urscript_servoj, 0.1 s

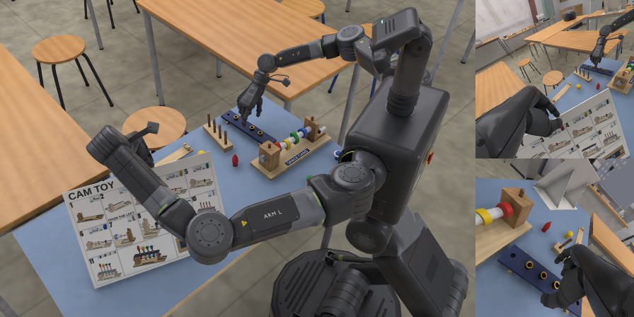R joints 85 42 -106 68 -48 51 104, 545 -214 809, 1 1 -100, 16 99 1, 46, tips 15 5 125, 15 88 125, 7 44 74, -10 40 66, -21 39 59. L joints 86 57 -64 69 112 -82 -21, 538 328 1054, -22 -26 -94, -76 65 0, 0, tips 15 -38 125, 16 -55 126, 6 -43 74, -10 -40 66, -21 -39 59. Torso joints 279. Base. Camera -96 866 1878, 38 -59 -72, -84 -54 0
servoj([1.4828, 0.7296, -1.8492, 1.1823, -0.8432, 0.8882, 1.8211]) # right
rq_move(133) # right
set_thumb([0.015, 0.005, 0.125]) # right
set_index([0.015, 0.088, 0.125]) # right
set_middle([0.007, 0.044, 0.074]) # right
set_ring([-0.010, 0.040, 0.066]) # right
set_little([-0.021, 0.039, 0.059]) # right
servoj([1.5078, 0.9916, -1.1168, 1.2078, 1.9560, -1.4324, -0.3611]) # left
rq_move(255) # left
set_thumb([0.015, -0.038, 0.125]) # left
set_index([0.016, -0.055, 0.126]) # left
set_middle([0.006, -0.043, 0.074]) # left
set_ring([-0.010, -0.040, 0.066]) # left
set_little([-0.021, -0.039, 0.059]) # left
set_torso([0.279])
set_base([0.000, 0.000, 0.0000])

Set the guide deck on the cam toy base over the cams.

servoj([1.4747, 0.7007, -1.8554, 1.1443, -0.8421, 0.8564, 1.8709]) # right
rq_move(134) # right
servoj([1.5078, 0.9933, -1.1164, 1.2117, 1.9567, -1.4319, -0.3589]) # left
set_index([0.017, -0.056, 0.126]) # left
set_ring([-0.010, -0.040, 0.065]) # left
